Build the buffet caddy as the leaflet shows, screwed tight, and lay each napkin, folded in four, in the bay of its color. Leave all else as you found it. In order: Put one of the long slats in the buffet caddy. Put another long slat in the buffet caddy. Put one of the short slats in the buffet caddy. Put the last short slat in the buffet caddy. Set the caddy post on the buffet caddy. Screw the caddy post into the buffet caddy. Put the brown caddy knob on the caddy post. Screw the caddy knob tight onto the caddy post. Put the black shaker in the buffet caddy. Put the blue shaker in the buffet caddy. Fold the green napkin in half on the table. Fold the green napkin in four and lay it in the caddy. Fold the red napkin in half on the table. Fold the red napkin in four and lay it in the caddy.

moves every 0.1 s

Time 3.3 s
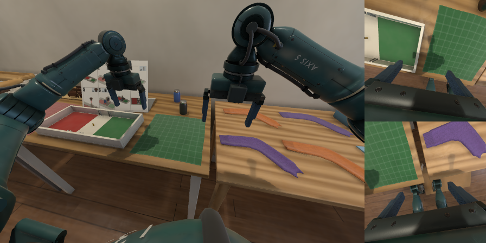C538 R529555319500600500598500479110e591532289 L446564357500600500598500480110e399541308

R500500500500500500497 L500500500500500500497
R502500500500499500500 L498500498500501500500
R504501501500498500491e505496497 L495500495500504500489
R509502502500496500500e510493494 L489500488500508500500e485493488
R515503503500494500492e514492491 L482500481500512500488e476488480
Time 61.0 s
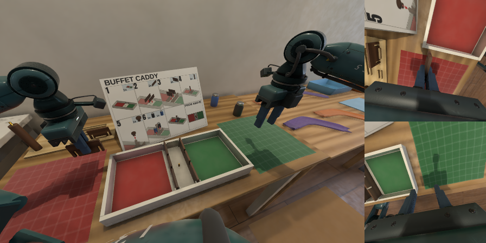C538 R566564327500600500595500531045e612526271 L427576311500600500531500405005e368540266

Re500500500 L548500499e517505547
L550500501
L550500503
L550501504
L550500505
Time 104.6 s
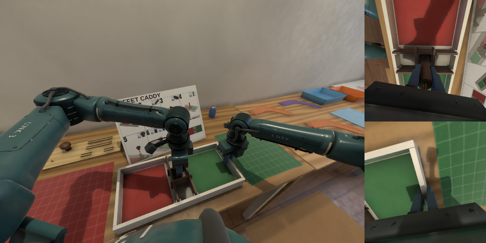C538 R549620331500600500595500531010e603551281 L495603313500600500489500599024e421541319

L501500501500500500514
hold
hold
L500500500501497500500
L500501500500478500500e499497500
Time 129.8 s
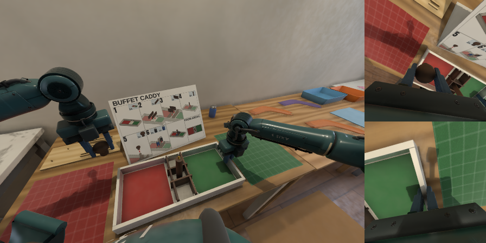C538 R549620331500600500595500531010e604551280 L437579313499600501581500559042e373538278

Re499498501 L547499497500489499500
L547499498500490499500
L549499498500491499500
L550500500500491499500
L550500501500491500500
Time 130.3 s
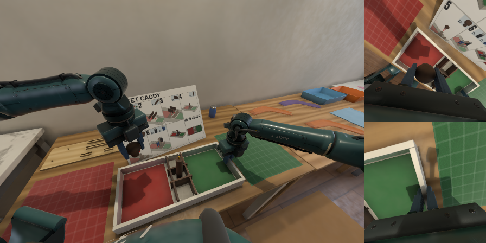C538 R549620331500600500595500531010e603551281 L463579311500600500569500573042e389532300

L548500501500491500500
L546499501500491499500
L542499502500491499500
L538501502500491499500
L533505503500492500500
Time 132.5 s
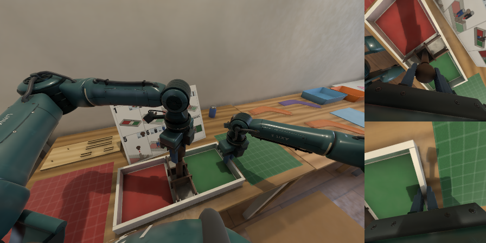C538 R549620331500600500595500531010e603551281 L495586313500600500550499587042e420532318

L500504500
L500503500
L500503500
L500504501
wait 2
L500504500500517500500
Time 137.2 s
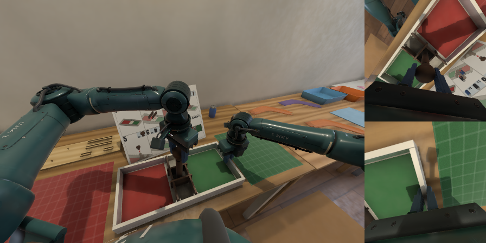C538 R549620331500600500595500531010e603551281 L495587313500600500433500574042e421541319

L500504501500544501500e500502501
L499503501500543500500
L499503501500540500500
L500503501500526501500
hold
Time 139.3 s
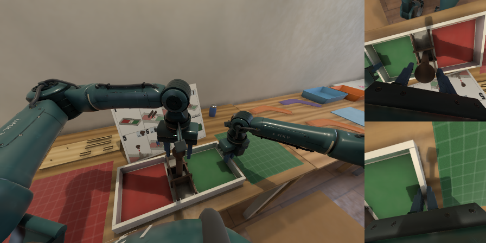C538 R549619331500600500595500531010e604551280 L495586313500600500400500503058e421538318

L500499500500445500500
L500501499500445500500
L500500501500445500500
L500500500500446499500
L500500500500446499500
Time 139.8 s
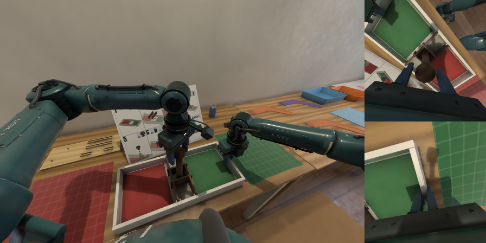C538 R549620331500600500595500531010e604551281 L495587313501600500444501417058e420537319

L500500500500445500500
L500500500499445500500
L500500500499445500500e500496500
L500500500500445500500e500495500
L501500500500445500500e500496500
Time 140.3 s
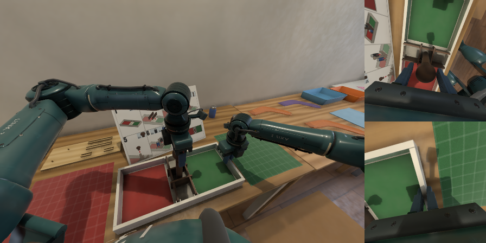C538 R549621331500600500595500531010e603551281 L495588313500600500540500408058e420537319

L500501500500445500500e500495499
L500500500500445500500
L500499500500445499500
L500500500500446499500
L500500500500445500500
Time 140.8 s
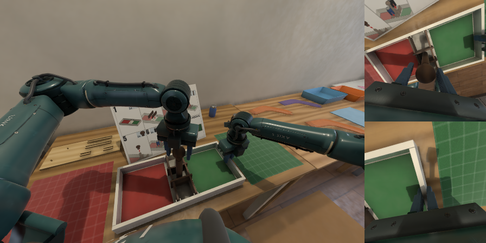C538 R549619331500600500595500531010e604550281 L495586313501600501599500485058e420533318

L500500500500445500500
L500500500500445500500e499494500
L500500500500445499500e499493499
L500500500500445499500e499494499
L500501500499449500500e499496499
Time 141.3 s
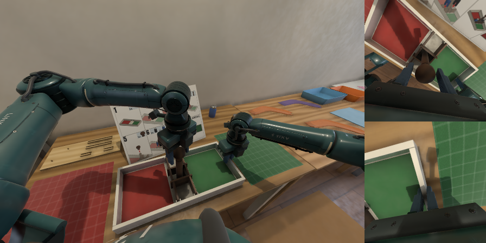C538 R549620331500600500595500531010e603551281 L495587313500600501565499576058e420532318

L500500500499468500500e500498500
L500500500500488500500
hold
L500501500500500500460
L500500500500500500460
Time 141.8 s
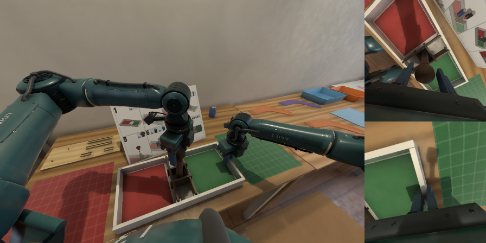C538 R549620331500600500595500531010e603551281 L495587313500600501550499587053e420532318

L500500500500500500460
L500500500500500500460
L500500500500500500490
L500500500500500500490
L500500500500500500490
L500501500
L500502500
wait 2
L500502500500518500500
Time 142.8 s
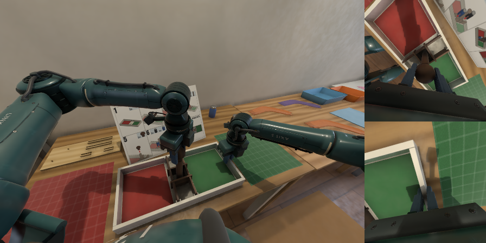C538 R549620331500600500595500531010e603551281 L495587313500600501552499586042e420532318

L500502500500535500500
L500502500500543500500
L500502500500543500500
L500502500500543500500
L500502500500543501500e501500500
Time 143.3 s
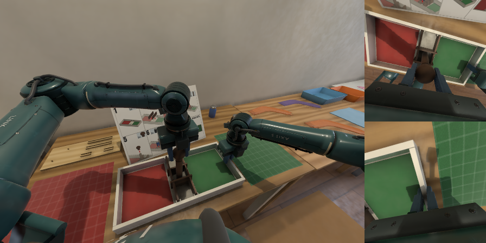C538 R549620331500600500595500531010e603551281 L495587313501600500597499526042e420534318

L500502500500544501500
L500502500500544500500
L499502500500543500500
L499502500501543500500
L499502500500543501500
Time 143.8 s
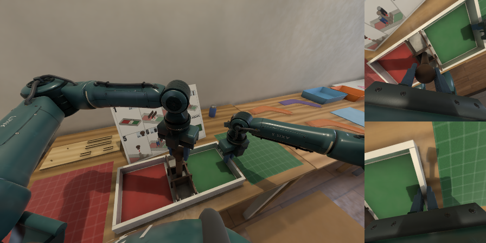C538 R549619331500600500595500531010e603550281 L496586313501600501587499450042e420534318

L499502500500541501500e501501501
L499502500500526501500e500498500
L499502500501510500500e500500500
Le500501500
hold
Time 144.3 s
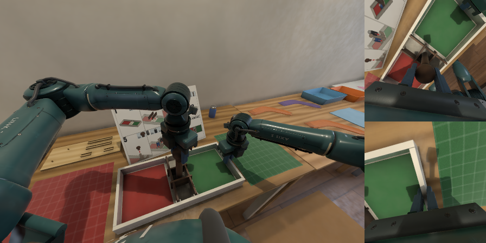C538 R549620331500600500595500531010e603551281 L496588313501600500567499426042e420536318

L498502500500500501500
hold
L498502500500503501500
L499502500500518501500
L499502500500534501500
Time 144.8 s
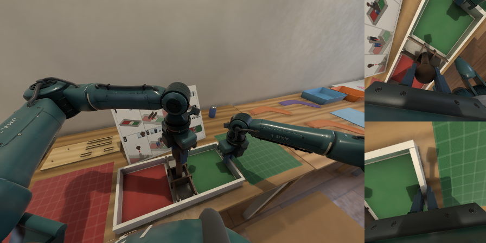C538 R549620331500600500595500531010e603551281 L496587313501600500554499416042e420536318

L498502500500541501500
L498502500501543501500
L498502500501543501500
L498502501501543501500e500501500
L499502501501544501500
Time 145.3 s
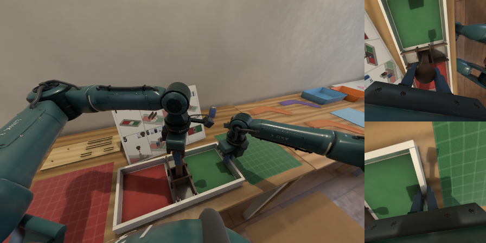C538 R549620331500600500595500531010e603551281 L496588313501600499487499401042e420538319

L499502501501544501500
L499502501501543500500
L499502501501543500500
L499502502501543500500e499499499
L499502502501540500500
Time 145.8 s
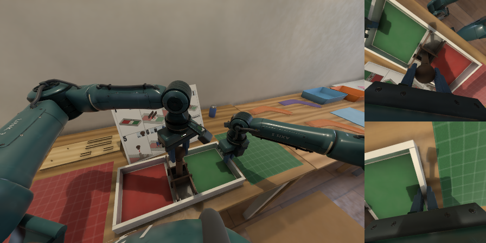C538 R549618331500600500595500531010e604550281 L496586313500600499416500445042e421536319

L499502502501526500500
hold
hold
hold
L499502502501518500500
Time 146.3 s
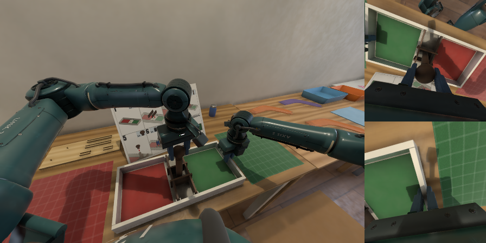C538 R549618331500600500595500531010e604550281 L496585313500600500408500461042e421536319

L499502502501535500500
L499502502500542500500
L499502502500543500500
L500502502500543500500e499501500
L500502502500543500500
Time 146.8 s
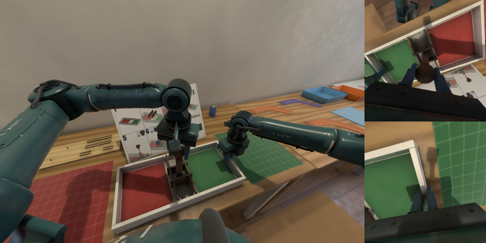C538 R549618331500600500595500531010e604550281 L495585313499600500407500536042e421538319

L500502502501543499500
L500502501500544499500
L500502501500543500500
L500502501500543500500
L500502501500543500500e500501500
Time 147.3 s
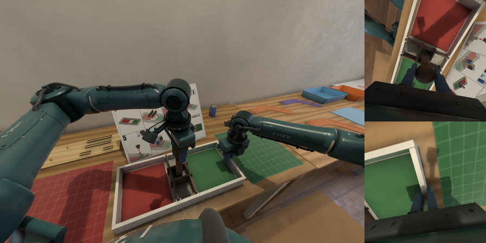C538 R549618331500600500595500531010e604550281 L495585313500600500452500588042e421539319

L500502501500541500500e500500500
L501502501500526500500
L501502501500510500500
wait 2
L500501501
L500500501500500500516
hold
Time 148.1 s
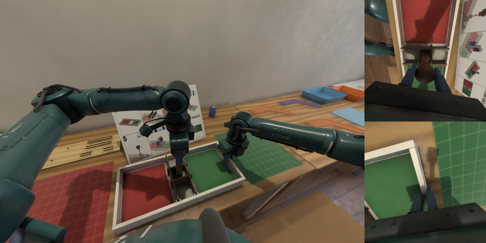C538 R549619331500600500595500531010e604551281 L495587313500600500490500599042e421540319

hold
hold
hold
hold
hold
hold
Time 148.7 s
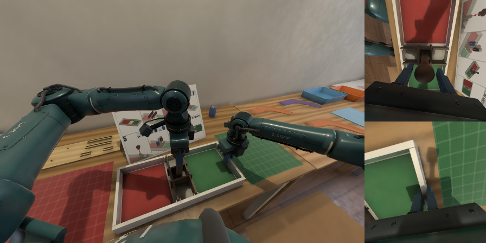C538 R549619331500600500595500531010e604551281 L495587313500600500489500599058e421540319

L500500499500496500500
L500500499500477500500
L500500500500458500500
L500500500500448500500
L500500500500445500500e500496500
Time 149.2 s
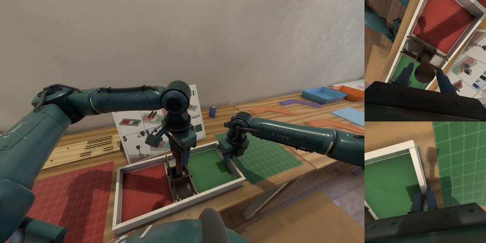C538 R549619331500600500595500531010e604551281 L495587313500600500434500575058e421540319

L500500500500445500500e499496500
L500500500500445500500e499497500
L500500500500445500500e499498500
L500500500500445500500e499496499
L500500500500445499500
